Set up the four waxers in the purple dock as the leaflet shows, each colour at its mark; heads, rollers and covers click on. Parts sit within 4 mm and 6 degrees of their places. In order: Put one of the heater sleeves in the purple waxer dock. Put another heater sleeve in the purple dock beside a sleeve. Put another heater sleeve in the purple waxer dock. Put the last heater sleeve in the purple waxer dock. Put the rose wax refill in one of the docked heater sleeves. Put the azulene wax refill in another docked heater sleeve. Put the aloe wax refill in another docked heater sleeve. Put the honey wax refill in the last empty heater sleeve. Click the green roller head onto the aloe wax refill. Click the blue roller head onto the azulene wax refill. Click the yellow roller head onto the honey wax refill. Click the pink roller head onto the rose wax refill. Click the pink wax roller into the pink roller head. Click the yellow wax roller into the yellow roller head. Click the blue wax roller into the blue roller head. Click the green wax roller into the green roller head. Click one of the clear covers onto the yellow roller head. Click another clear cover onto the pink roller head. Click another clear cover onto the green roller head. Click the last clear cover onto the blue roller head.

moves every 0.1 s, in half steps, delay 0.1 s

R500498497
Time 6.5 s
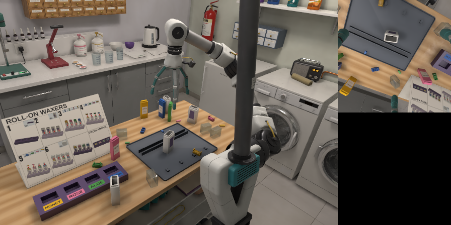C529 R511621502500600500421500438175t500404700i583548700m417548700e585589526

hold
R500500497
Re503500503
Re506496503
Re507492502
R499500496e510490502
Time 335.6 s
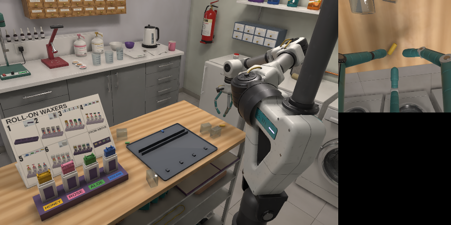C529 R592680574500600499492501600034t500476699i520512699m480512699e639563510

R504538501
R500526497
R500514497
R497508497
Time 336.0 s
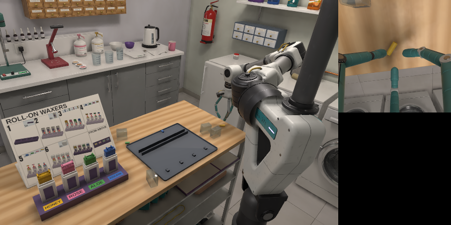C529 R594687575500600499492501600034t500476699i520512699m480512699e638568512

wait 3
R500496497
hold
R500498497
R500502494
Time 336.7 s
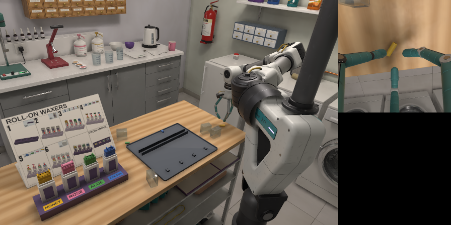C529 R594688575500600499492501600034t500476699i520512699m480512699e638568512

R498506493
R497508492501502499500
R498508493
R498508493
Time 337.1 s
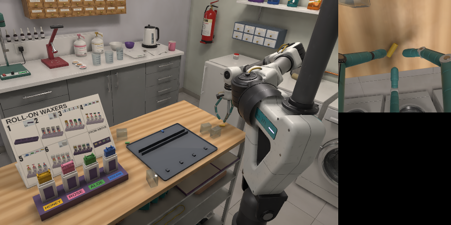C529 R594689575500600499493501600034t500476699i520512699m480512699e638569512

R498506493501500501500
R497506492
R498506493
R498508496
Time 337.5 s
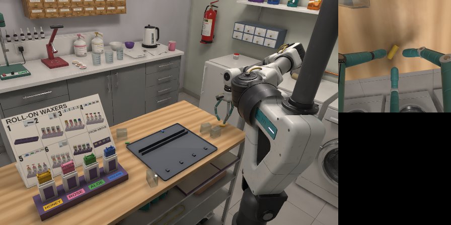C529 R594691574500600500493500600034t500476699i520512699m480512699e639569512

R500510497
R500510497
R500508497
R497508497
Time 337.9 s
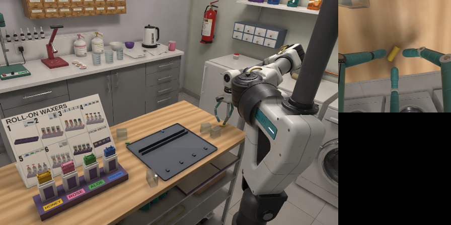C529 R594693574500600500493500600034t500476699i520512699m480512699e638570512

R497508497
R497508497
R499508499
R500508497
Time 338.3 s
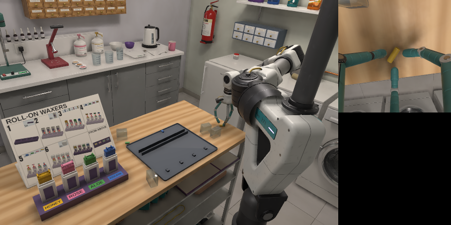C529 R594695574500600500493500600034t500476699i520512699m480512699e638571513

R498510496
R498508496
R497506497
R499504499
